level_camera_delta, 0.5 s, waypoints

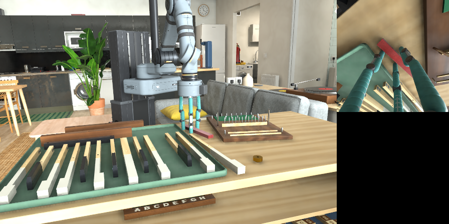R 82 289 1010, 0 100 0, 88 0 47, 53. Base. Camera 303, -1 21 98, 100 4 0

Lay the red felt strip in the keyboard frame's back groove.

R500500500500499500477 B500500500
